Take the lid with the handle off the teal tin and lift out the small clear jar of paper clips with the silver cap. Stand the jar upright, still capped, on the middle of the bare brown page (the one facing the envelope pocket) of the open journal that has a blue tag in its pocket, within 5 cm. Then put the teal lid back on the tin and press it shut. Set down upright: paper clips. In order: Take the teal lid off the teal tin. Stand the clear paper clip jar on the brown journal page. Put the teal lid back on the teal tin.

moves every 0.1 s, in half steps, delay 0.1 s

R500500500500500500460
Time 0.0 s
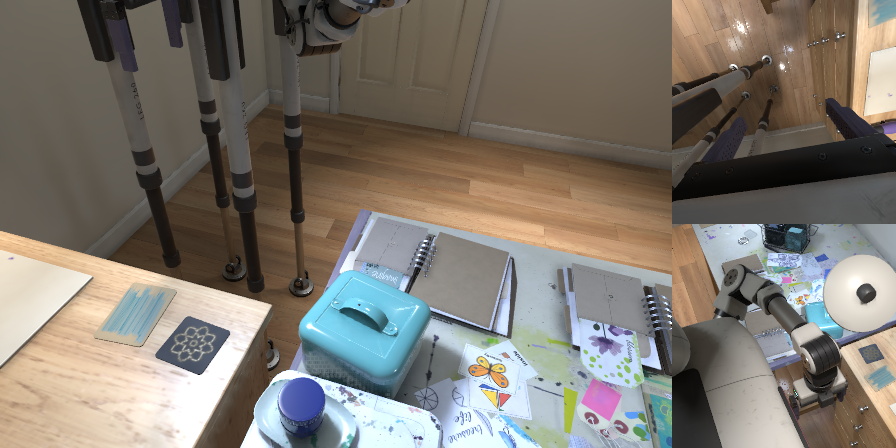C539 R425562425500600500471500404110e512525415

R505506499500500500460
R516514496500500500460
R531524491
R545534487500500500460
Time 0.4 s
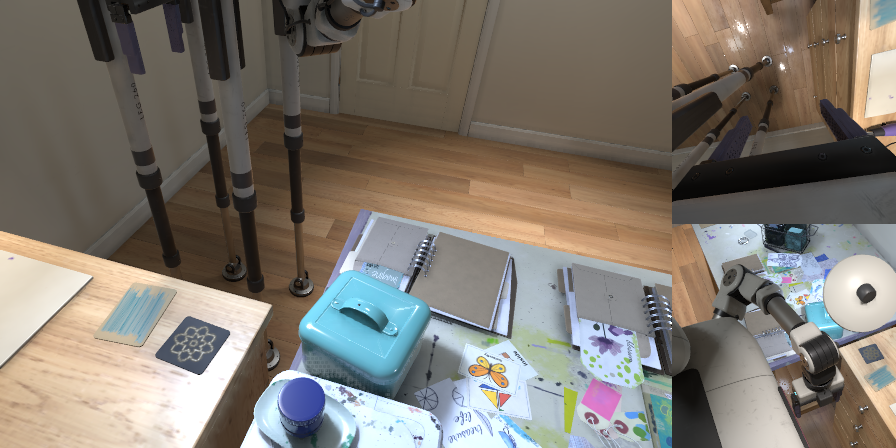C539 R427564424500600500471500404089e513526415

R558546481500500500468
R572554473
R581550467
R585540462
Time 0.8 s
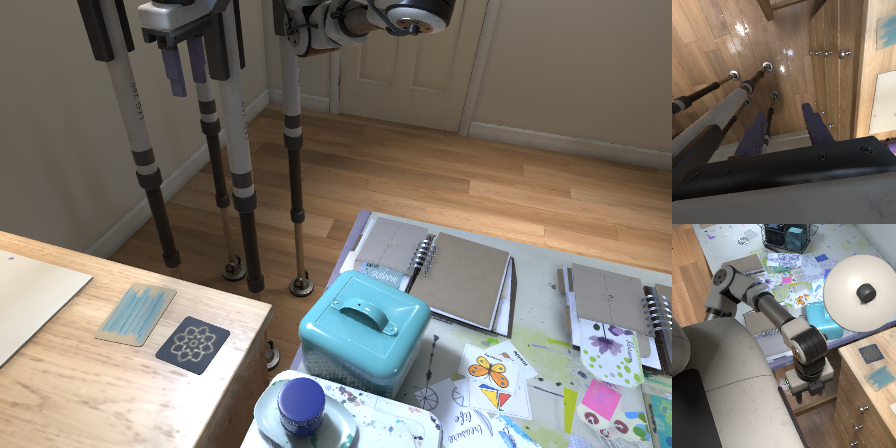C539 R440573420500600500471500404050e526533417

R584530452e580518550
R582522444500502500500e569510553
R575514433500504500500e553512543
R568510424500506500500e539498540
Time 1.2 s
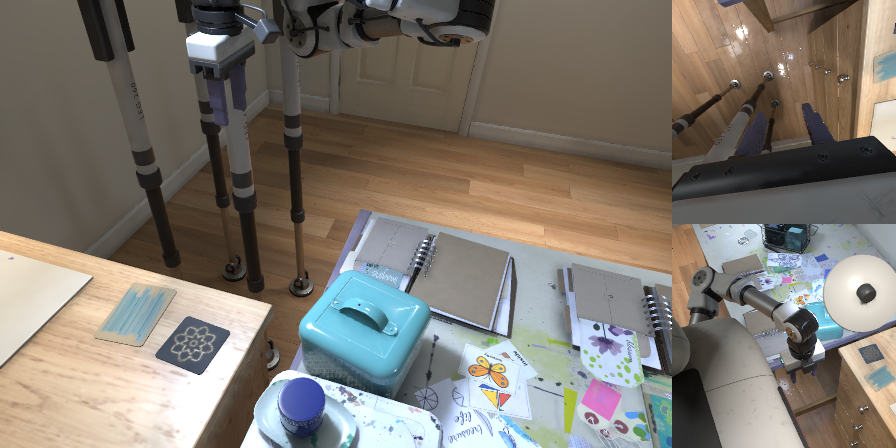C539 R457579409499600500470500405050e543539426

R565508418499508497500e529498529
R564506417498508499500e519510516
R559510417500508500500e514514508
R557514416500506500500e508488514
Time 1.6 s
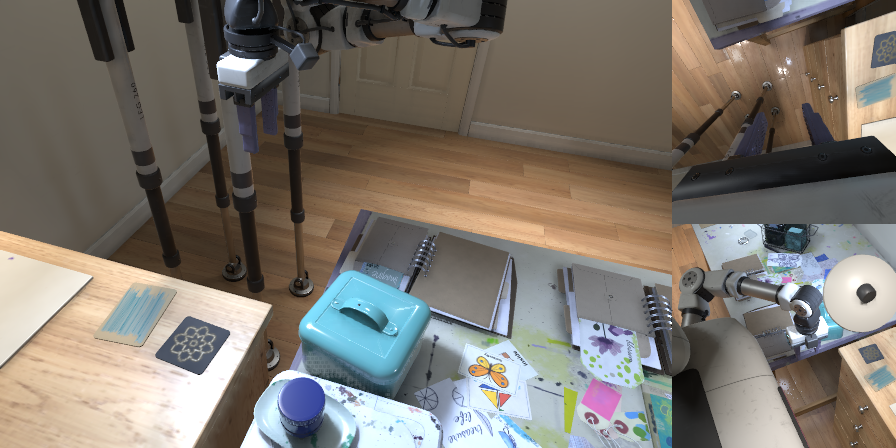C539 R471581392499600501464500407050e550541432

R556514417498506499500e502488508
R555514419498508499500
R558516418498508499500
R558518418498508499500
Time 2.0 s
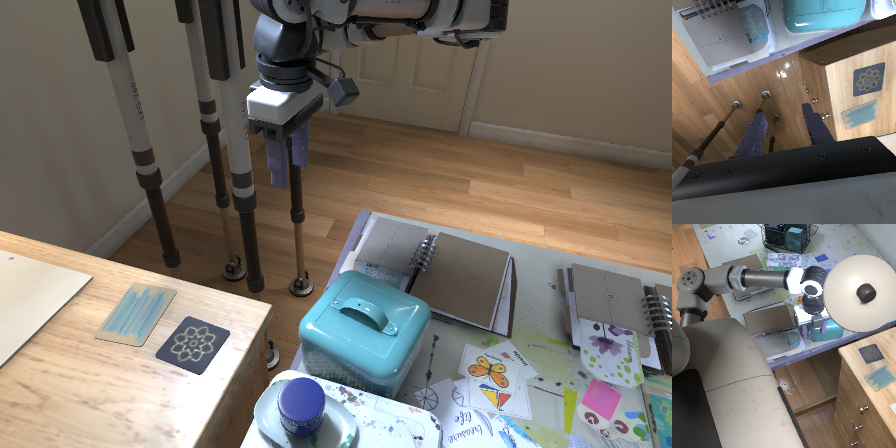C539 R483584375500600501459501409050e551541433

R556516417498508499500
R554516413498508499500
R552518412498508499500
R552518412498508499500
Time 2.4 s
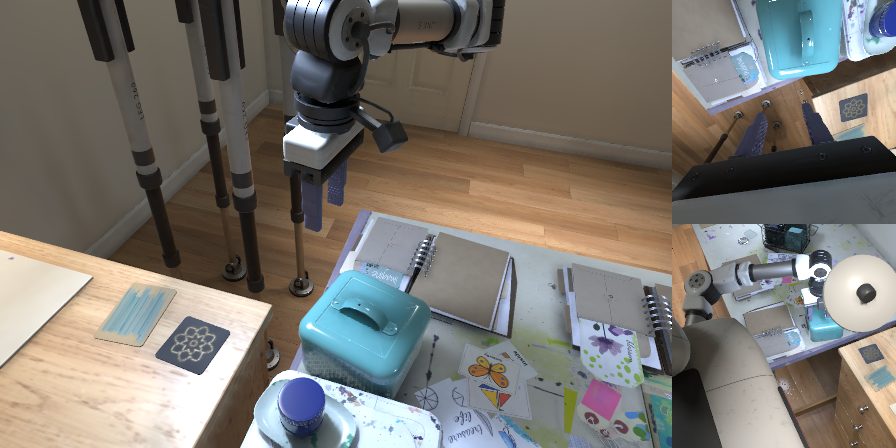C539 R495588357500600500454500411050e549545429

R548516419498508499500
R541512431500506500500
R530506446498506499500
R519504460498504499500
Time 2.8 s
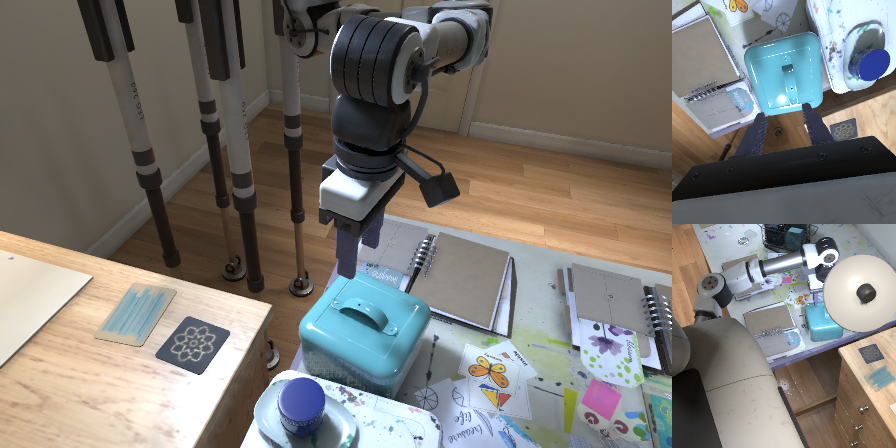C539 R505591342500600501450501413050e543548423

R510504476
R503502488
hold
hold
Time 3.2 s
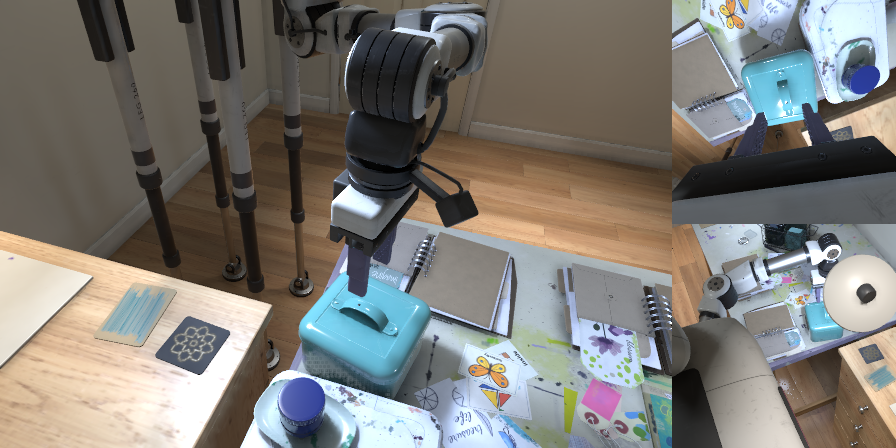C539 R508591337500600500449500414050e539548420

hold
hold
R500506500
R498512499
R498520499
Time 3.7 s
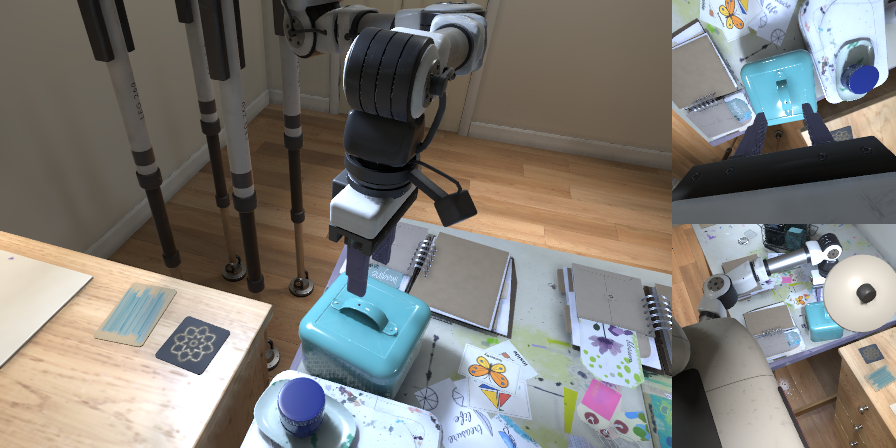C539 R507592337500600500449500414050e539548420

R498526499500502500500
R499532497
R499538497
R499540497
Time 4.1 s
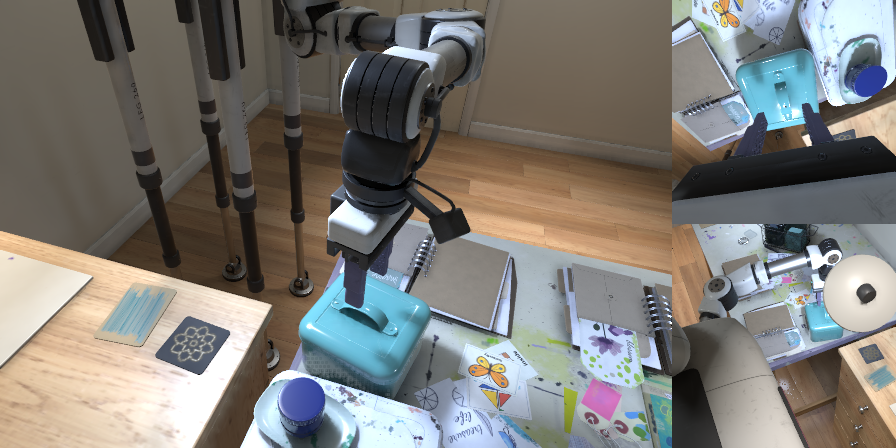C539 R507597337500600500448500415050e540551420

R500540500
R500534500
R500530500
R498524499
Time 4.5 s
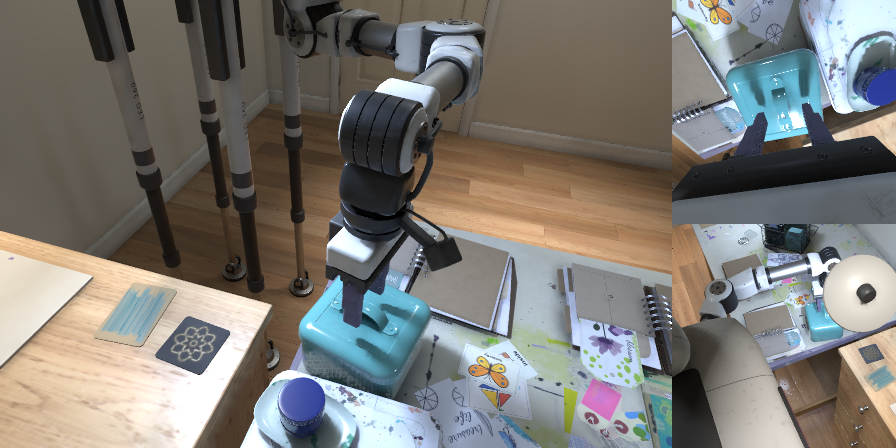C539 R507605336500600500448500415050e541555420

R497518501
hold
hold
hold
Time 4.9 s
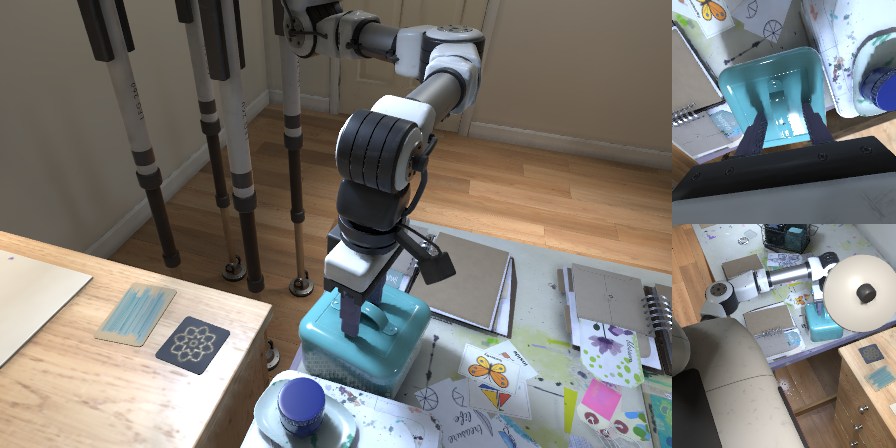C539 R507609337500600500448500415050e541557420

R500500500500500500460
R500500500500500500460
R500500500500500500460
hold
R500500500500500500461
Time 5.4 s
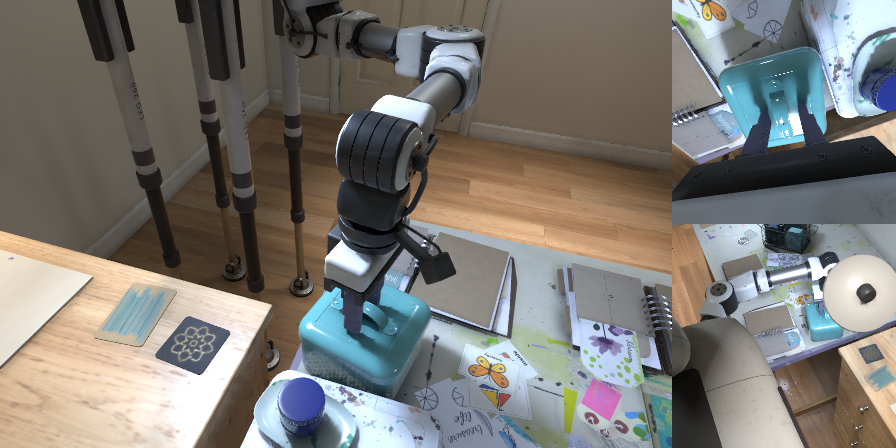C539 R507609337500600500448500415031e541557420

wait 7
R500498500
R500496500
R500492500
R502488501
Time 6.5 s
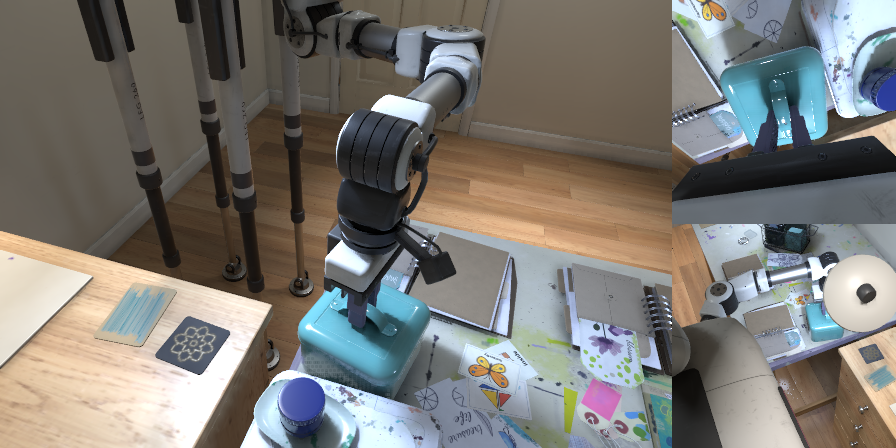C539 R507609337500600500448500415017e541557420

R500484500
R501484498
R501480498
R502480501
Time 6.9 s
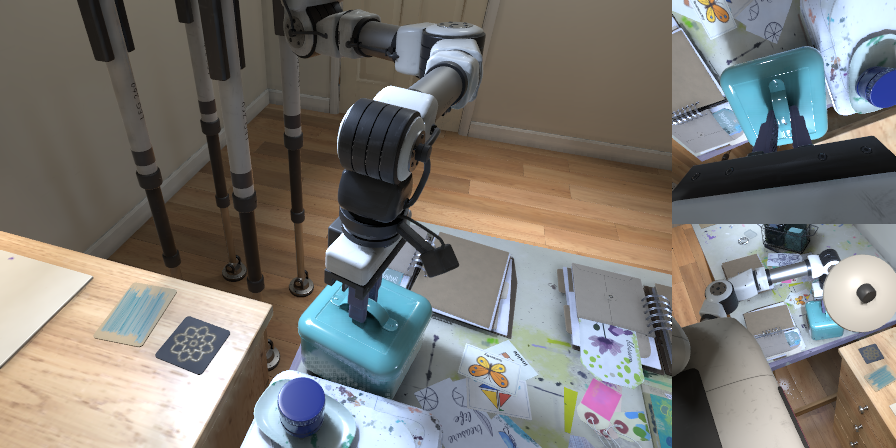C539 R507606336500600500448500415017e541555420

R499482502
R499488502
R500492500
R500494500
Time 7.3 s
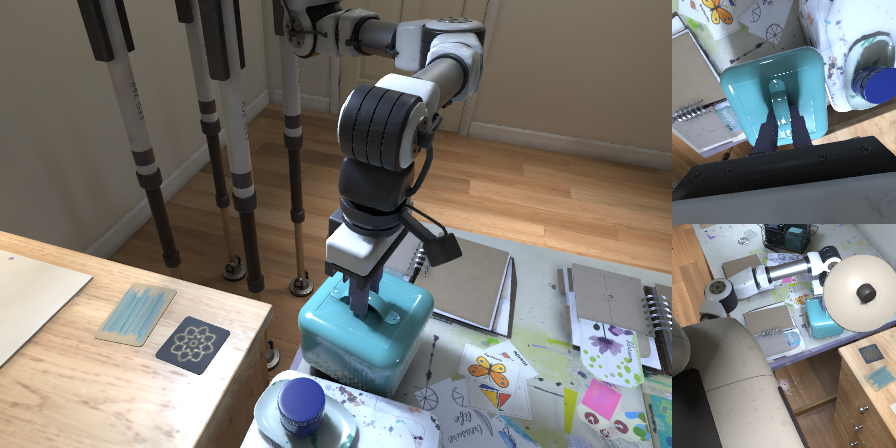C539 R507603337500600500448500415017e540554420

R500494500
R500496500
hold
hold
R500506500
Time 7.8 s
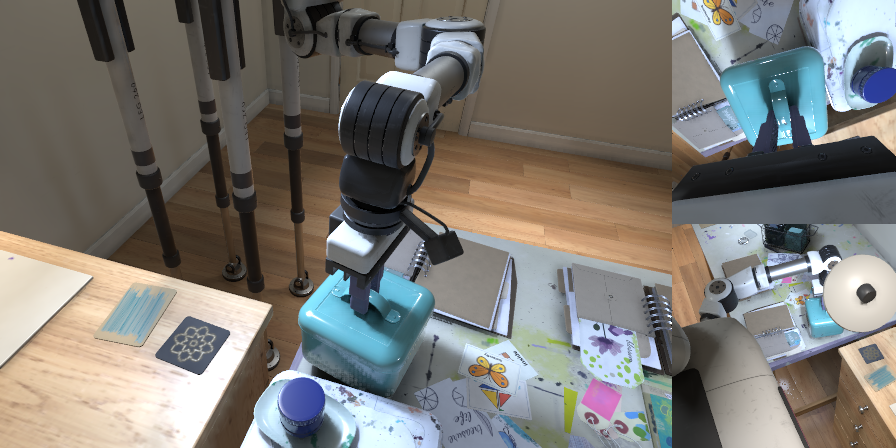C539 R507602336500600500448500415017e540553420

R500514500
R502518501
R501518503
R499518502
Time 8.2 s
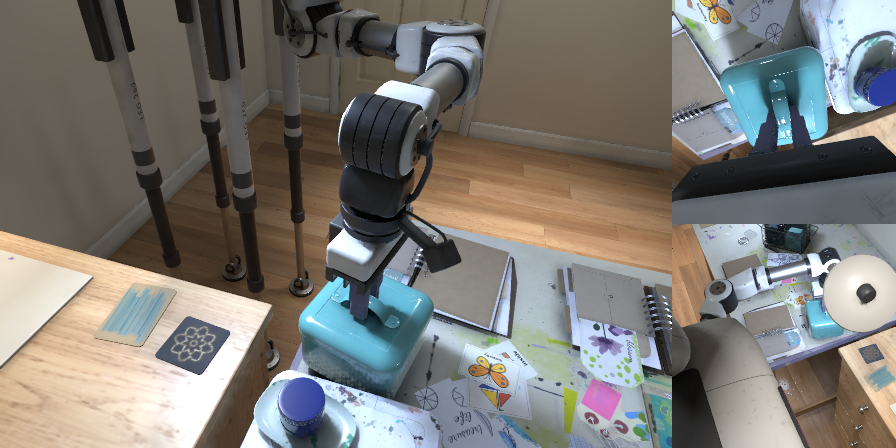C539 R507605337500600500448500415017e541555420

R500516500
R501510498
R500504500
R498500499
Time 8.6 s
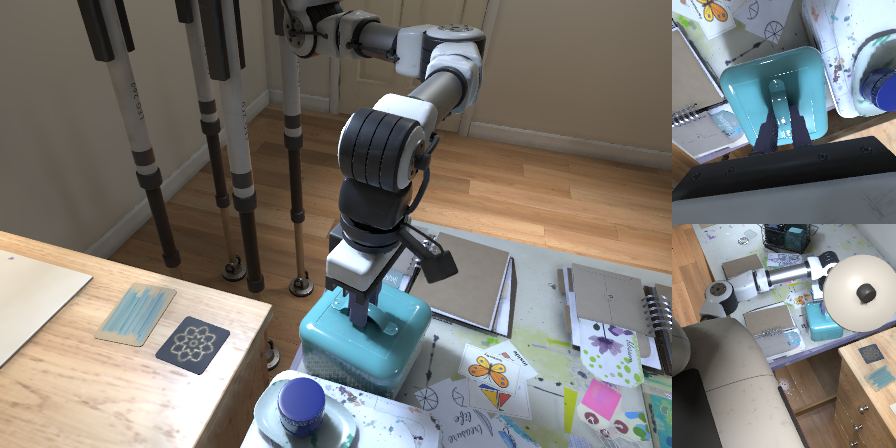C539 R507608337500600500448500415017e541556420

R498498499504500498500
hold
R500496500504500498500
R500498500505500496500
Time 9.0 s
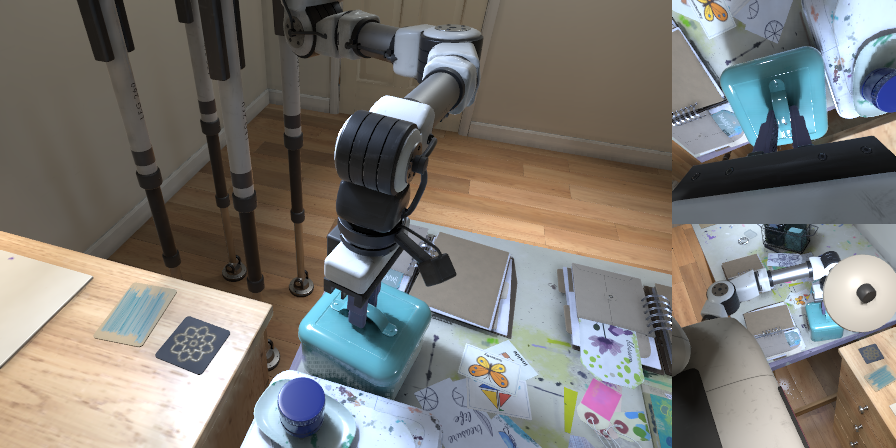C539 R507608336501600502448502415017e540556419

R500498500507500497500
R498498499
R498500499504500498500
R498500499505500496500
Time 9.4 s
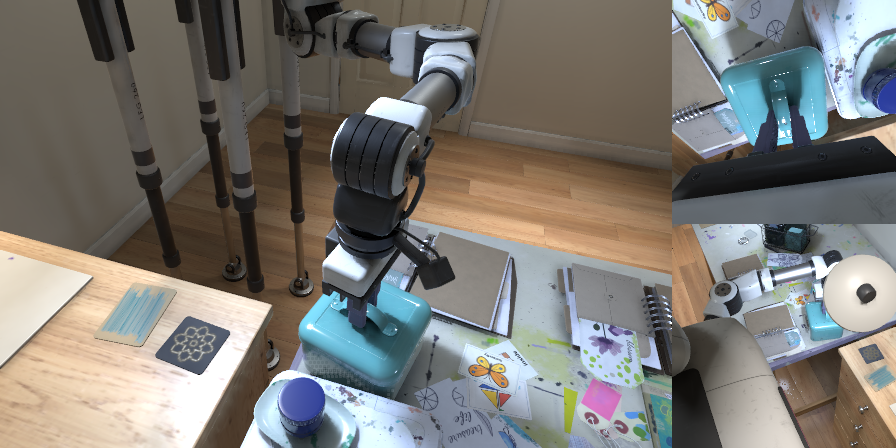C539 R507608336503600505448506415017e538556418

R499500497505502496500
R501500498505502496500
R500500500504500498500
R500500500
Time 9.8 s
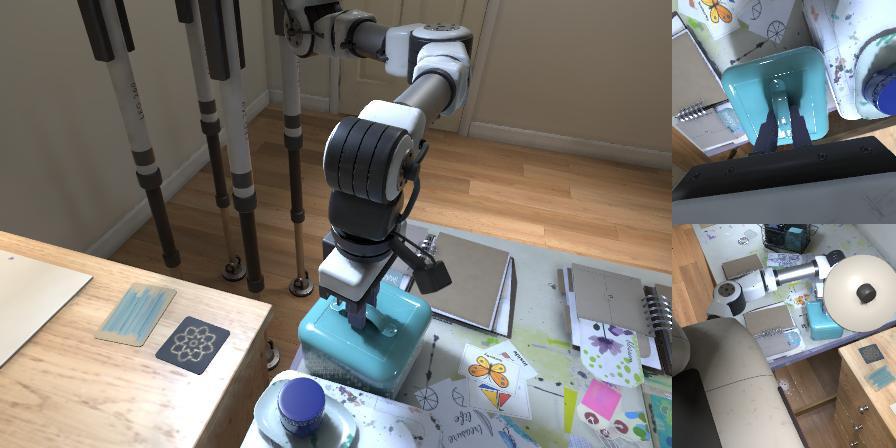C539 R507608336505600508448509415017e535555416

R500500500503500499500
hold
hold
R501500503497500501500
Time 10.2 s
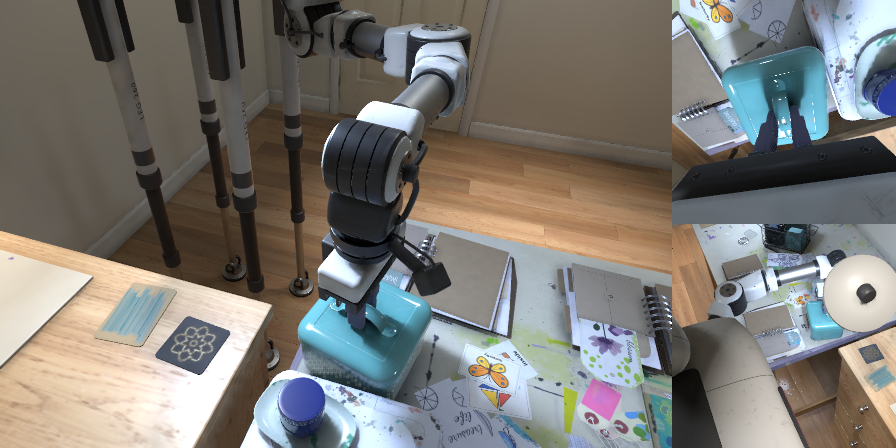C539 R507608336506599509448510415017e534555415

R501502503493500503500
R501502503491500507500
R502500501491500507500
R502502501492500505500
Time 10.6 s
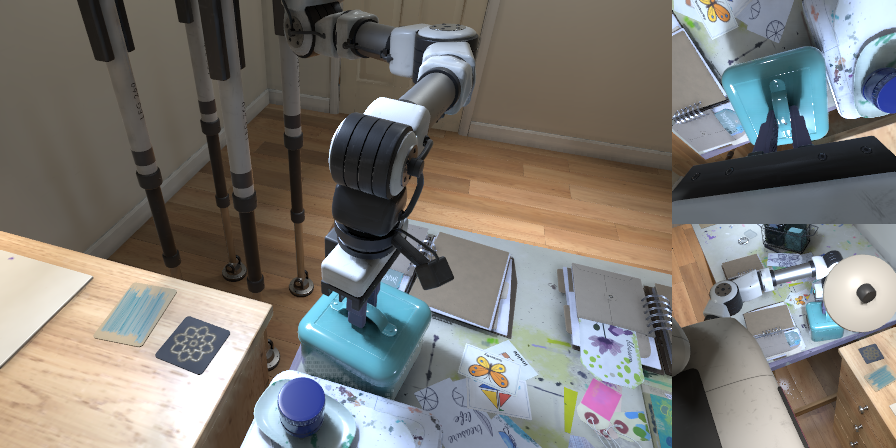C539 R507608336502600504448505415017e538556418

R500502500493500503500
R500500500
R500478500
R504360500
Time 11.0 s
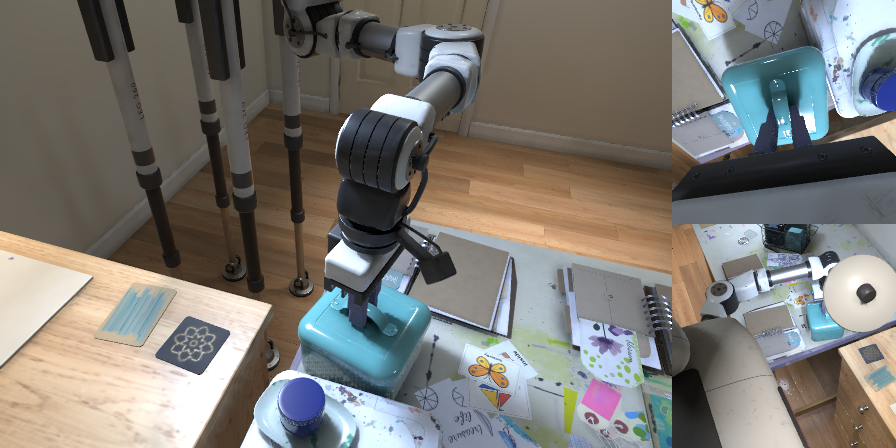C539 R507608336501600501448501415017e541556420

R507250500
R500296504
R496420502500500500500
R503496499
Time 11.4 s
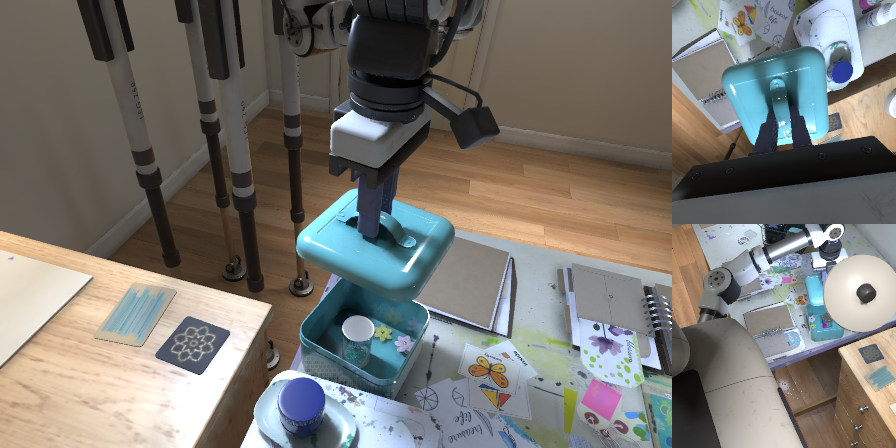C539 R507572337501600500448500415017e534539419

hold
R499498502
R507504497
R519512492
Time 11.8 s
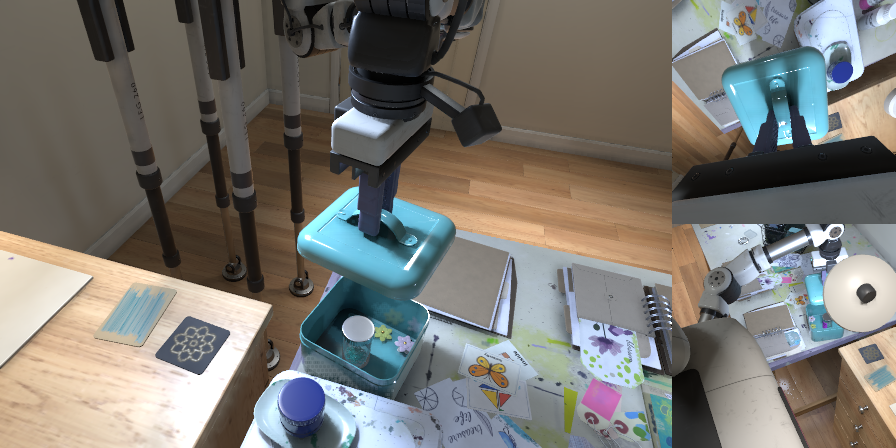C539 R508572337500600500448500415017e534538419

R529518490
R538526488
R549538485
R559548484
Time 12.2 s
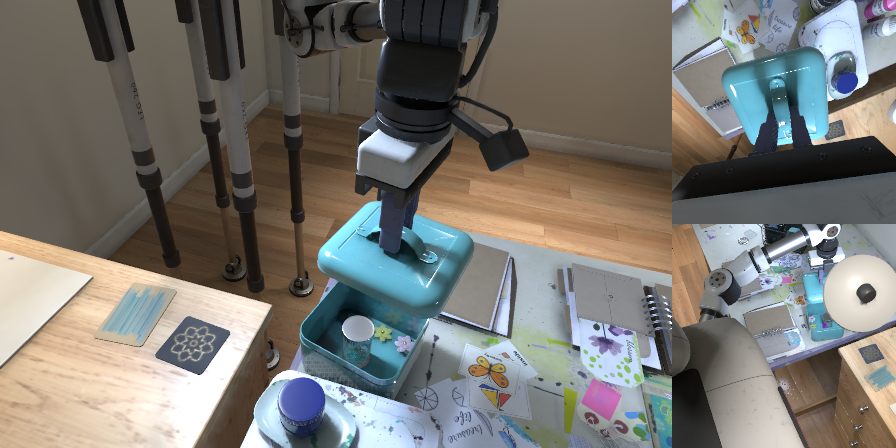C539 R514577334500600500448500415017e535540419

R561550483
R562550481
R561548480
R561548480
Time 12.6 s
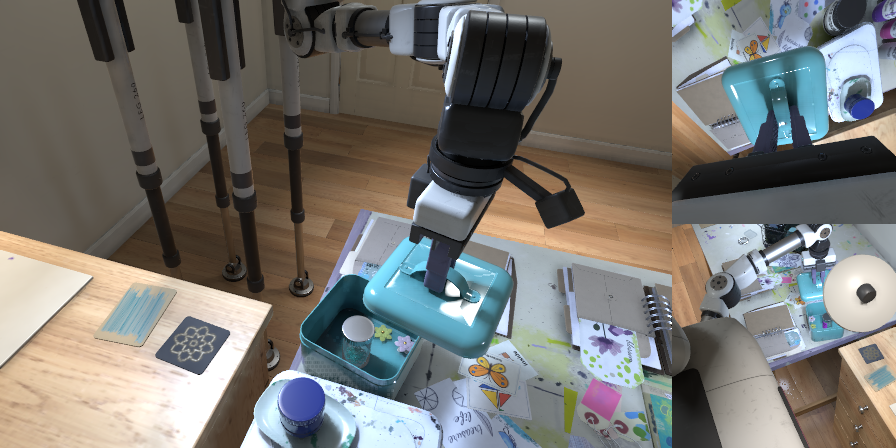C539 R527587331500600500448500415017e537546419

R562546481
R562550481
R554560483
R542568488
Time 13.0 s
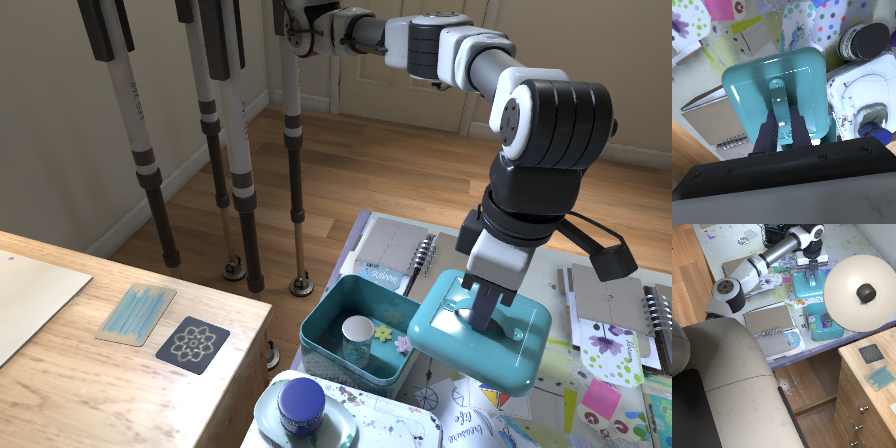C539 R540598327500600500448500415017e535551416

R530576492
R521578496
R509570496
R501558498
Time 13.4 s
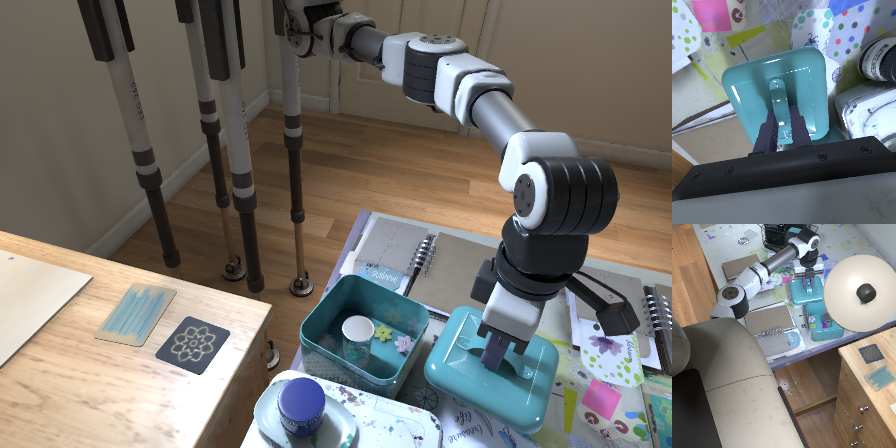C539 R546614325500600500448500415017e534559415

R498542499
R500530500
R500520500
R500514500
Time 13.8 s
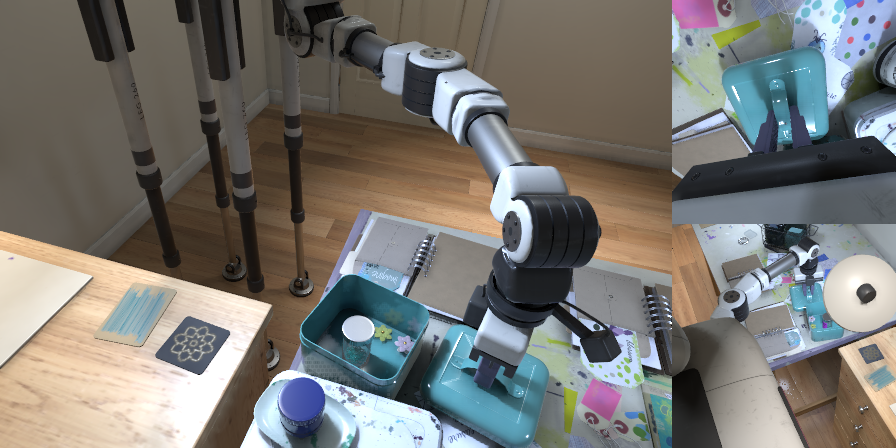C539 R546622325500600500448500415017e534564415

R499508502
R499504502
hold
R500500500
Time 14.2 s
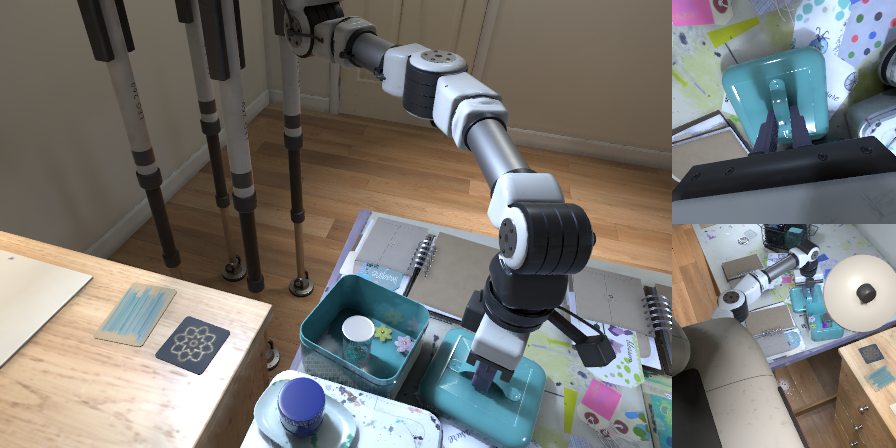C539 R546624325500600500448500415017e535565415

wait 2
R500500500500500500540
R500500500500500500540
R500500500500500500540
R500500500500500500537
hold
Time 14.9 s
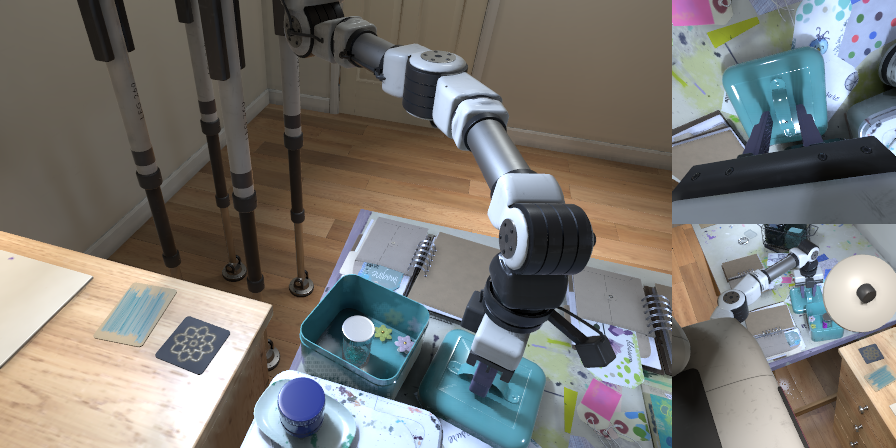C539 R546624325500600500448500415041e535565415

hold
hold
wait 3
R500488500
R500476500
